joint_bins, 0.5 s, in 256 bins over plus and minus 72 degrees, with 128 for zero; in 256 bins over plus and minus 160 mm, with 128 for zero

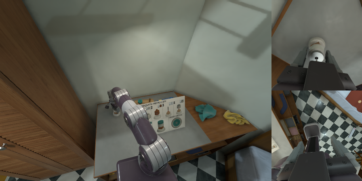R joints -7 -8 8 125 0 55 7, 311 -155 381, 0 0 -100, 0 -100 0, 94. L joints 108 71 14 47 0 48 -73, -103 702 68, 0 0 -100, 57 -82 0, 63. Torso joints 791. Base. Head 77 43. Camera -43 84 873, 16 71 -68, 98 -22 0

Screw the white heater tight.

128 128 128 128 128 128 128 255 128 128 128 128 128 128 228 171 128 128 128 128 128 128
